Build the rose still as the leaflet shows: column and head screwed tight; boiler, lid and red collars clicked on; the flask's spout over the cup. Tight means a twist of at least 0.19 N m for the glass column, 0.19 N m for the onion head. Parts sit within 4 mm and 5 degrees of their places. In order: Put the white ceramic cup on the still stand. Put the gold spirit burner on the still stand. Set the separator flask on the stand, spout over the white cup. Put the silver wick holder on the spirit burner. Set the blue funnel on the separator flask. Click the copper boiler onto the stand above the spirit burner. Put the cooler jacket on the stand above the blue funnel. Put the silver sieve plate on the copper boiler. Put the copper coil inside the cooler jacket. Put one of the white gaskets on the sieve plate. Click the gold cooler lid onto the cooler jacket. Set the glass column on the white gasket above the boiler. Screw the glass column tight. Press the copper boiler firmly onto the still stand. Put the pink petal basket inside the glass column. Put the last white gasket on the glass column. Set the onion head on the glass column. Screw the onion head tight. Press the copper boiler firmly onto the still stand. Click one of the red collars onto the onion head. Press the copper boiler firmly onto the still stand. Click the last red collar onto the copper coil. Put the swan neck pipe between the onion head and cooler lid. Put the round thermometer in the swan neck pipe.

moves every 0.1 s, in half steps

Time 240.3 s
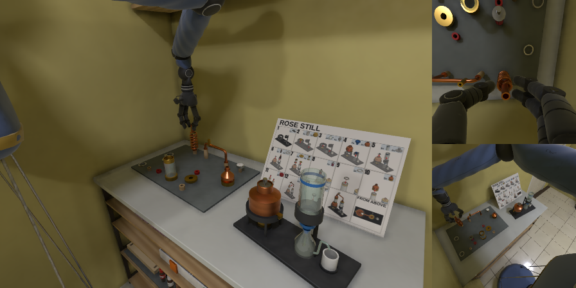C522 R464587530497600503431496573033t500472676i515527678m485527678e494459431

R506500510t500511497i500491498m500492498
R506500510t500501500i500499500m500499500
R505500507t500506499i500494499m500495499
R504500506t500498502i500501501m500500501
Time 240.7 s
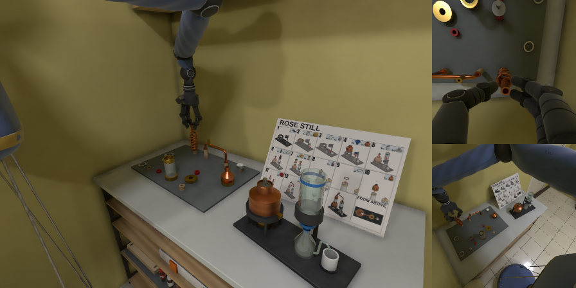C522 R465587532497600503431496573023t500477675i515522677m485523677e493459432

Rt500503500i500497500m500498500
R499498502t500498501i500502501m500501501
Rt500498501
hold
hold
